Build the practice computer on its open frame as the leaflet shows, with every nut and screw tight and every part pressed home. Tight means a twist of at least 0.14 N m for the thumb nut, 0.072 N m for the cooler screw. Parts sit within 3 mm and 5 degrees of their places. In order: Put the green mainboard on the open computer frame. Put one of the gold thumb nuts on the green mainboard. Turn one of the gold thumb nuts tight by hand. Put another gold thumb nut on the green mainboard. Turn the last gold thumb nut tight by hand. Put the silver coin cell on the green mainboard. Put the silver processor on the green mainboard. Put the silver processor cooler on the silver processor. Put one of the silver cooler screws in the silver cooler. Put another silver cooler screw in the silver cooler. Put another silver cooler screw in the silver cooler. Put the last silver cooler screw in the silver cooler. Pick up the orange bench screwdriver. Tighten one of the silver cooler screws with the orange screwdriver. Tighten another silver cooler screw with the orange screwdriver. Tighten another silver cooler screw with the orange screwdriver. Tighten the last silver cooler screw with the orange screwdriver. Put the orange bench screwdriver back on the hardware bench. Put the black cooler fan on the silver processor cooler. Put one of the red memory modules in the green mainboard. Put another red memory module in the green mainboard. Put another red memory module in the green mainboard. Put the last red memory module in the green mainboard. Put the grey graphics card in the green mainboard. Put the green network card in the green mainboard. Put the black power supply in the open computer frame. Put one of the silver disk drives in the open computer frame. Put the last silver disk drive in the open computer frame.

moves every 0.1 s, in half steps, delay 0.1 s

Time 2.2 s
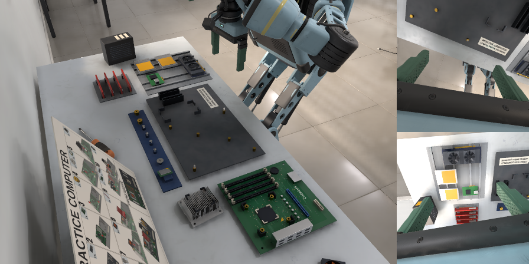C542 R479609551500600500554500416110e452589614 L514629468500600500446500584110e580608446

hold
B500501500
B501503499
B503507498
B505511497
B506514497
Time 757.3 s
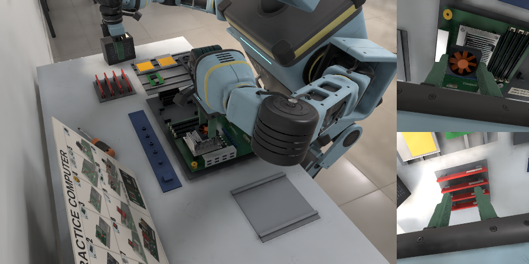C542 R420653524500600500540500408040e466617584 L497660427500600501460500592049e526598356

L488514519
L493510511
L496506505
hold
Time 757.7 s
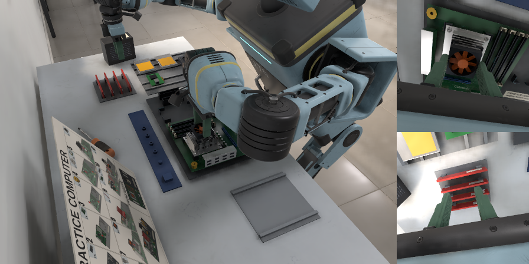C542 R420653524500600500540500408040e466617584 L494663430500600501460499591049e522599359

L500500500
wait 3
L503502501
L503504501500502500500
L503504501
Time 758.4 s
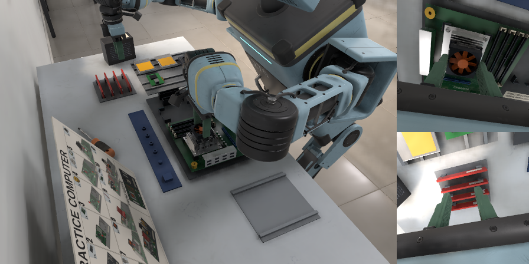C542 R420653524500600500540499408040e466617584 L495663431500600501460499592049e522599359

hold
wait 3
L500502500
hold
L500504500
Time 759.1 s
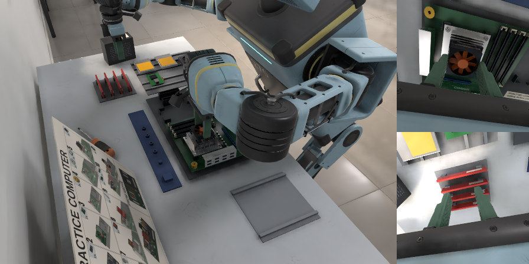C542 R420653524500600500540500408040e466617584 L495664431500600501460499592049e522600359

hold
L501502502
L501502502
L500504500
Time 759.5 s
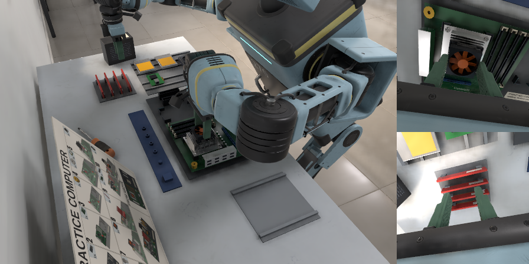C542 R420653524500600500540500408040e466617584 L495664431500600501460499592049e522600359

L500504500
L500504500
L500504500
hold
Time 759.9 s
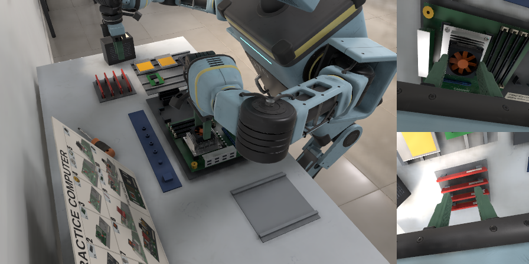C542 R420653524500600500540500408040e466617584 L495665431500600501460499592049e522600359

L500502500
L501504502
hold
L501504502
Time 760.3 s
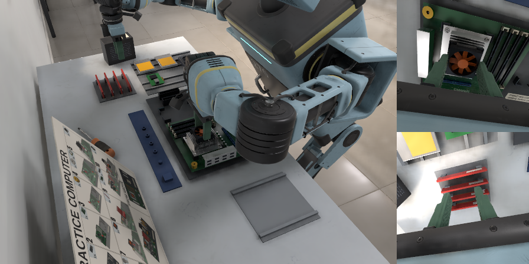C542 R420653524500600500540500408040e466617584 L495666431500600501460500592049e522601359

L501506502
hold
L501508502
L501510502
L501512502
hold
L500500500
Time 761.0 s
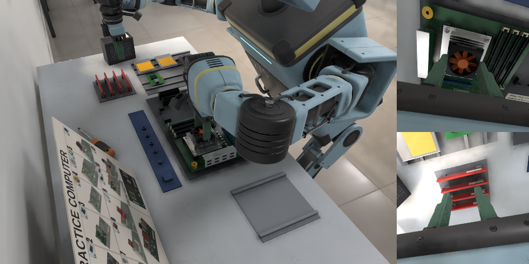C542 R421653524500600500540500408040e466617584 L495666431500600501460500592049e522601359

hold
L501500502
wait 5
L502502503
L502504503
L502506503
L502508503
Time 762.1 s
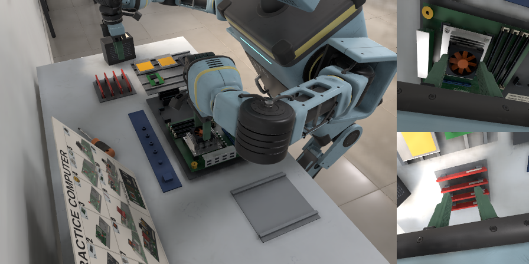C542 R420653524500600500540500408040e466617584 L495666431500600501460500592049e522601359

L503510501
L503512501
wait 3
L504510502
L503508501
L503504501
L503500501
L504498502
L504496502
hold
hold
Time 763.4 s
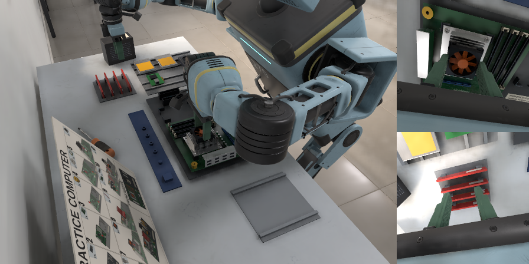C542 R420653524500600500540500408040e466617584 L495666431500600500460500592049e522601359

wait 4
L501498502500500500514
L501498502500500500511
L501500502
hold
hold
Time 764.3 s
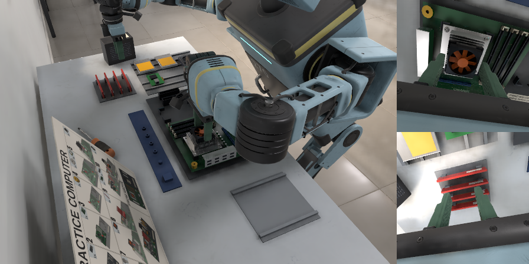C542 R421653524500600500540499408040e466617584 L495666431500600500460500592060e522601359

hold
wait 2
L500490500
L500480500
L500466500
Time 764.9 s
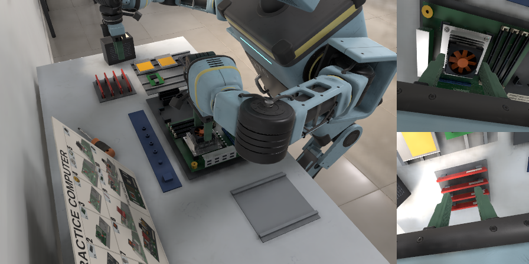C542 R420653524500600500540500408040e466617584 L495664431500600500460500592060e522600359

L502456496
L509452483
L517456466
L526468447
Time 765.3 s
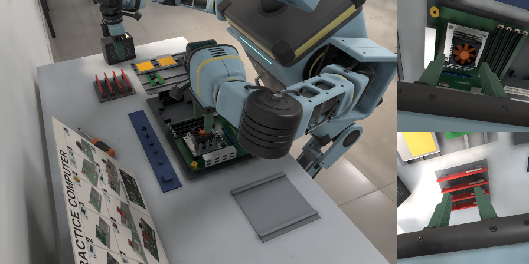C542 R420653524500600500540499408040e466617584 L496655429500600500460500592060e527595356

L535480430e571494448
L537486422
L539488421
L537490422
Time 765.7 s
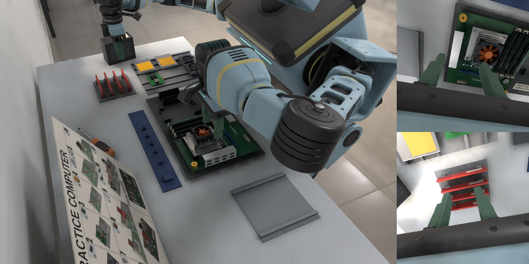C542 R420653524500600500540499408040e466617584 L503650413500600501460499592060e544596344

L536490420
L534490421e591508469
L535490423
L534490425
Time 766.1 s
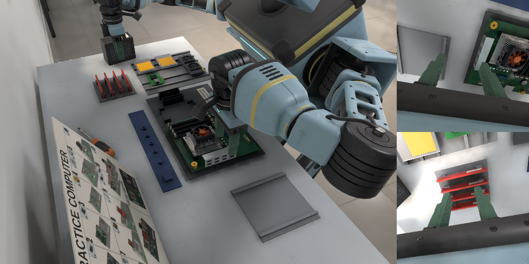C542 R420653524500600500540499408040e466617584 L511648395500600501460499592060e564599336

L535490430
L531492439
L526494450499498498500
L516496465
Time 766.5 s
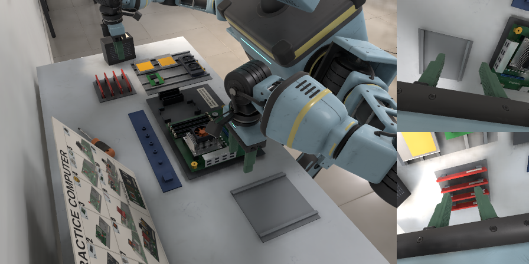C542 R420653524500600500540499408040e466617584 L518646381500600501460499592060e580603334

L510498478
L505500490500500500500
hold
L500500500
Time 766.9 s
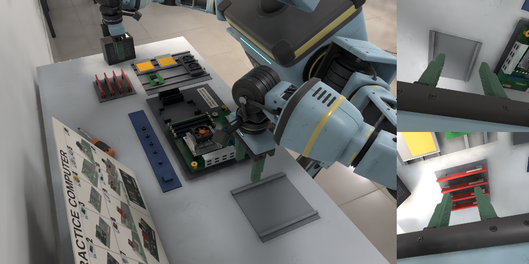C542 R420653524500600500540499408040e466617584 L520646377500600501460499592060e583604334

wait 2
R500502500500504500500
R500502500500508500503
R500504500500512500500
R500506500500518500494
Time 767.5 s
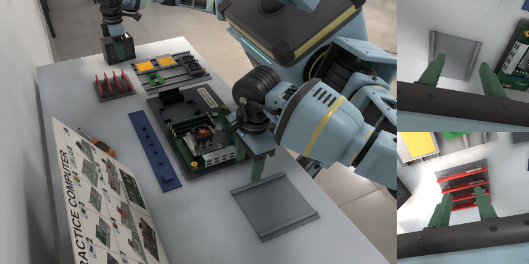C542 R420653524500600500536500407043e466617584 L520646377500600501460499592060e583604334

R500508500500524500500
R503510501500528500500
R503512501500530500500
R501512502500532500496
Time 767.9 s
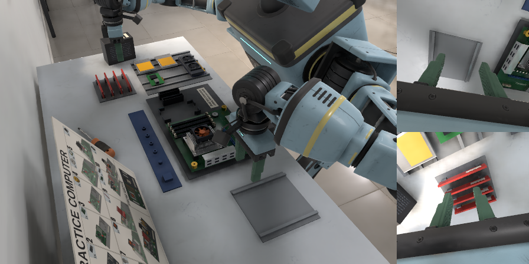C542 R421655524500600500517500402036e466618584 L520646377500600501460499592060e583604334

R501512502500534500500
R503512501500532500500
R503510501500532500500
R503510501500532500496
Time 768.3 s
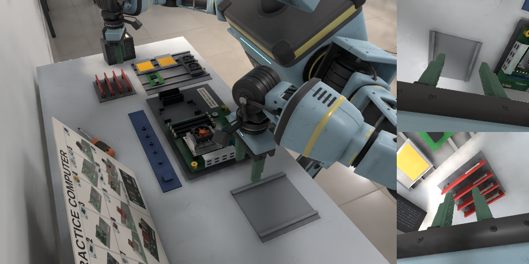C542 R421658524500600500493500400032e466619585 L520646377500600501460499592060e583604334

R500512500500532500500
R500512500500532500500
R502510499500532500500
R503510501500532500496
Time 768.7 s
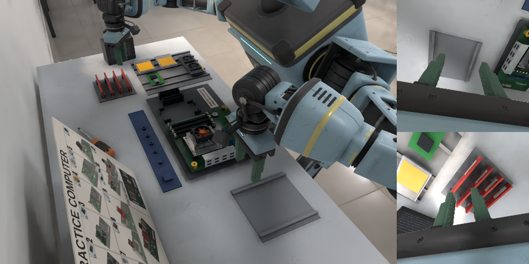C542 R421660524500600500468500405028e467620585 L520646377500600501460499592060e583604334

R501510502500532500500
R501510502500532500500e502496503
R500512500500534500500
R500512500500534500496
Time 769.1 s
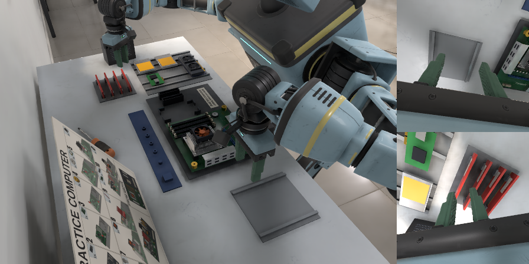C542 R422663524500600500445500416024e467620586 L520646377500600501460499592060e583604334

R502514499500532500500
R503514501500532500500
R502516499500532500500
R500520500498532501500
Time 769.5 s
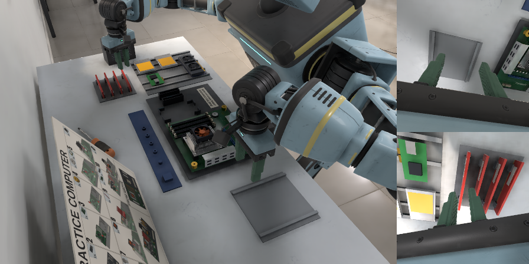C542 R422666524500600500426500433020e468621586 L520646377500600501460499592060e583604334

R500522500500530500500
R499522503500530500500
R500520500500526500500
R500516500500520500500
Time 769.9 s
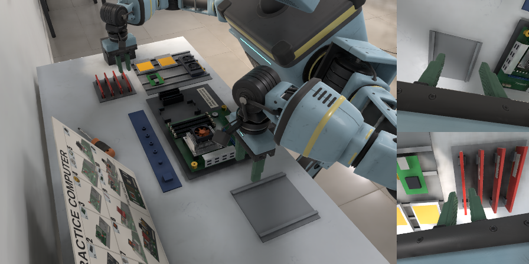C542 R422670525500600499412500452020e468622586 L520646377500600501460499592060e583604334

R500510500500514500500
R500506500500510500500
hold
hold
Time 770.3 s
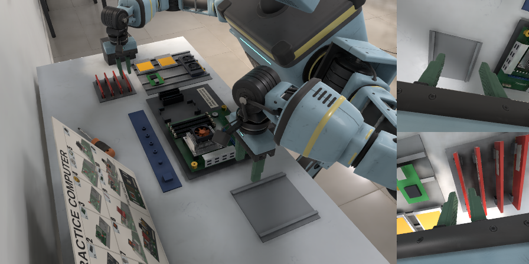C542 R422673525500600500408500461020e468623586 L520646377500600501460499592060e583604334

hold
hold
hold
R499498498
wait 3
R502504499
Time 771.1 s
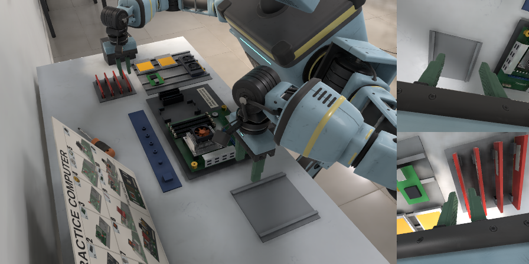C542 R422672524500600500408500460020e468623586 L520646377500600501460499592060e583604334

R502508499500500500503
R500512500
R498516501500500500497
R498520501
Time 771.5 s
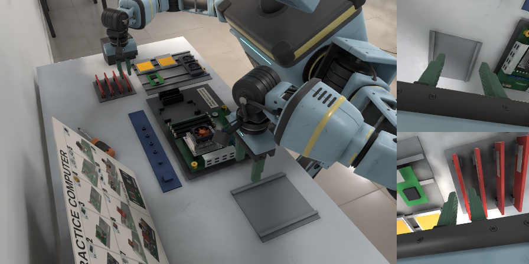C542 R422675524500600500408500460020e468623586 L520646377500600501460499592060e583604334

R498524501
R499522498
R499518498
R500512500
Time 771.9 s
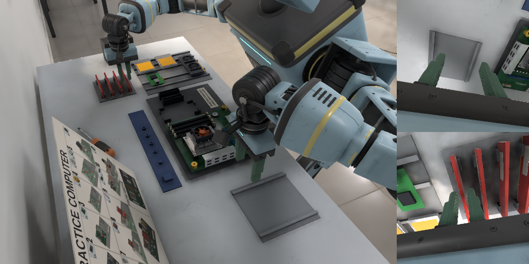C542 R422679524500600500408500460017e468625586 L520646377500600501460499592060e583604334

R500508500
hold
hold
hold
R500500500501500502483
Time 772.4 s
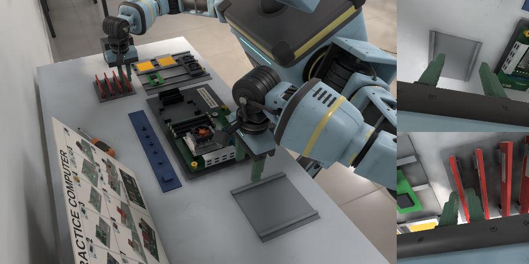C542 R422680524500600500408500460017e468625586 L520646377500600501460499592060e583604334

hold
hold
hold
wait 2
R500494500
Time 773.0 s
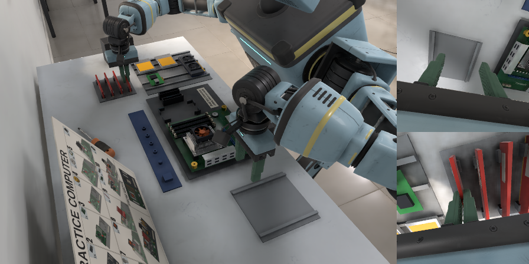C542 R422680524499600500408499460005e468625586 L520646377500600501460499592060e583604334

R500486500
R500474500
R500464500
R500452500e497480499
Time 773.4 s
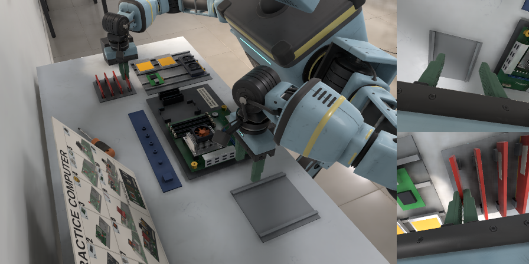C542 R422675524499600500408499460005e468624586 L520646377500600501460499592060e583604334

R502444499500498500500
R509446492501494497500
R518454484501488497500
R528466469500480500500
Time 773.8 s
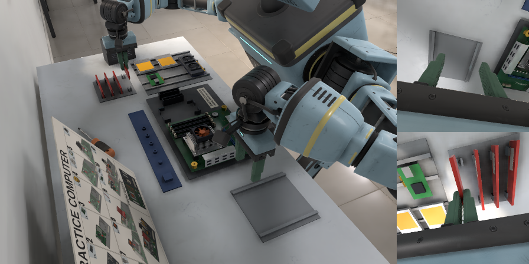C542 R424664522500600500410500456005e467620585 L520646377500600501460499592060e583604334

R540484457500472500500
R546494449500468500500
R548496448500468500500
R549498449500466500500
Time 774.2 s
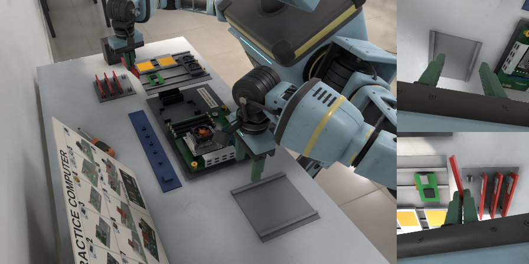C542 R433661512499600500422500437005e464621581 L520646377500600501460499592060e583604334

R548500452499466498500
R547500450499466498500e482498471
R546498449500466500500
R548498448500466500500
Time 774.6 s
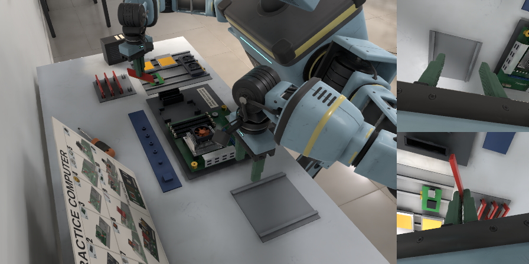C542 R443661501499600500442500419005e460621575 L520646377500600501460499592060e583604334

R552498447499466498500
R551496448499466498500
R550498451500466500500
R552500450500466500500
